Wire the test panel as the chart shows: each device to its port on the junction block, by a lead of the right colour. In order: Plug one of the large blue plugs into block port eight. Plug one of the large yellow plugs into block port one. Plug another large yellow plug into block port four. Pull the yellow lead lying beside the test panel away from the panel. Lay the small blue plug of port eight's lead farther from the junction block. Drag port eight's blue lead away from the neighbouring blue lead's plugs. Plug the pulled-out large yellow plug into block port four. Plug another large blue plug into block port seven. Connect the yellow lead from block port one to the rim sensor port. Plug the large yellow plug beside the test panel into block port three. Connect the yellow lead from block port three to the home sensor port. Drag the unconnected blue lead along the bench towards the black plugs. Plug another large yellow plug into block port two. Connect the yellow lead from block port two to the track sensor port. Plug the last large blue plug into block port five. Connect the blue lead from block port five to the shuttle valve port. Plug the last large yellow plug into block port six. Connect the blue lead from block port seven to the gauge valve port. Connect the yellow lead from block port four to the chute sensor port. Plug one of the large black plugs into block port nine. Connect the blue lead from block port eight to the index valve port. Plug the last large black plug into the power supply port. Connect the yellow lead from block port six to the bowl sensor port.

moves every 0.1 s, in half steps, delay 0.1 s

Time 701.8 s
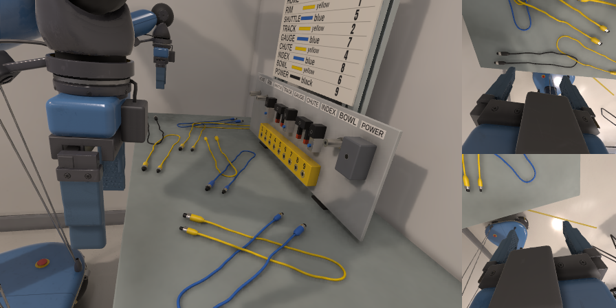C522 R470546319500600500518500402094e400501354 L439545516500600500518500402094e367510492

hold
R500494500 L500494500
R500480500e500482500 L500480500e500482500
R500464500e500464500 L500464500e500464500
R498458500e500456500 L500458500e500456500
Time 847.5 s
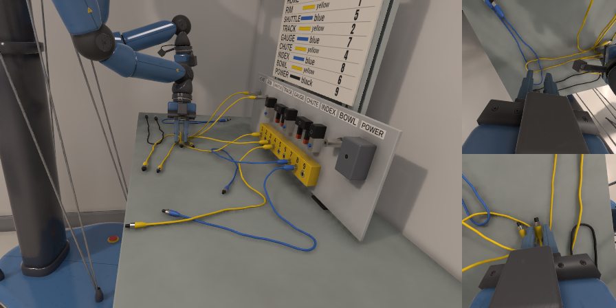C522 R466585481509590458402500479019e413509445 L460550542517599496479499402024e377515521

R500504500
R500504500500500500481
R500504500500500500500
hold
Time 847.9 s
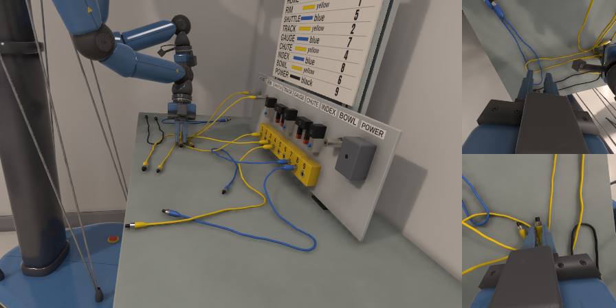C522 R466586481509590458402500479014e413509445 L460550542517599496479500402024e377515521

hold
R500502498
R500500498
R500490498
R500472498
R500460500
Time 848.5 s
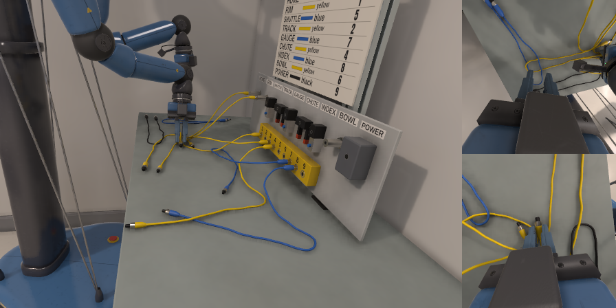C522 R466585481509591459402500479013e413509445 L460550542517599496479499402024e377515521

R500456500
R500462500
R500476500
R500490500
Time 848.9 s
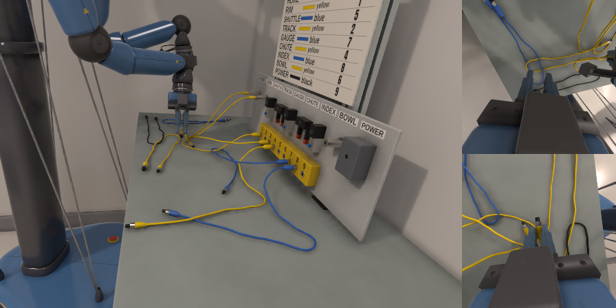C522 R466576481509591459402500479013e412510443 L460550542517599496479499402024e377515521

hold
hold
R500498500500498500500 L500496500500500498500
R503492497500494500500 L502490500499500494500
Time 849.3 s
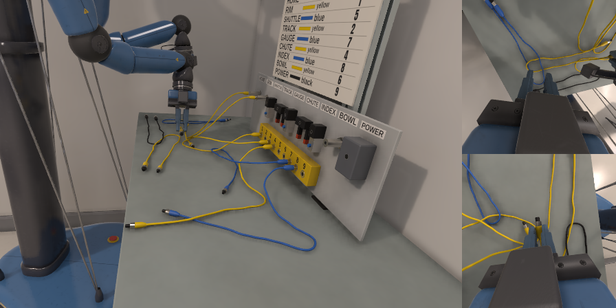C522 R466575481509591459402500479013e412510443 L460550542517599496479499402024e377515521

R509482496500486500500 L504478499499500488500
R515472494500476500500 L505464497497500480500
R521466493498468499500 L506458499495500477500
R525464492498464499500 L504462499495500479500
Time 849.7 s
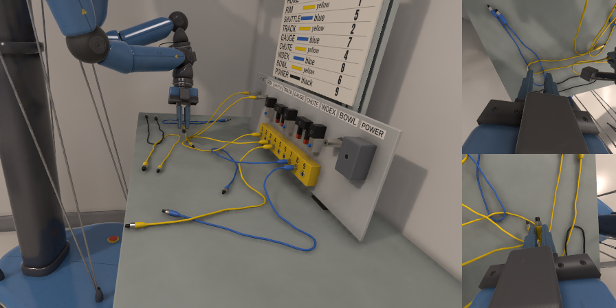C522 R468570480515591460406500466013e410511441 L461544542528596494479500402024e373514519

R532468495498464500500 L502476500496500484500
R538474497498462500500 L500490498
R545480500500462498500 L500496500500500498500
R549486501500464498500
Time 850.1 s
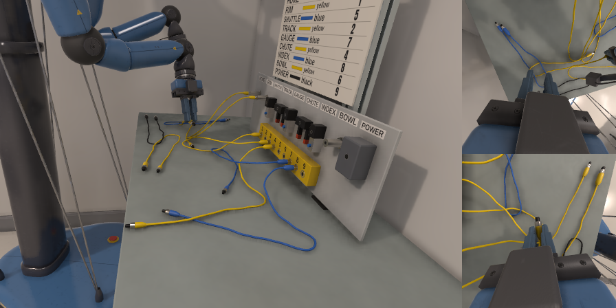C522 R475564479524590464418500443013e409512439 L462540542537593492479500402024e371513517

R549486501500464498500
R548484501500462498500 L500500500
R548484501500462498500
R548486501500462498500
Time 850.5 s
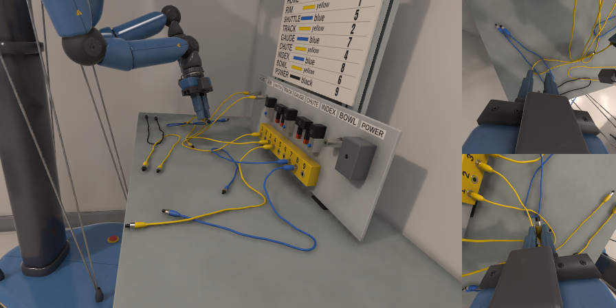C522 R487561480535590473440500420013e411512437 L462540542537593492479500402024e371513517

R548488501498464499500
R548490501498464499500
R549498501500462500500
R551506496500462500500
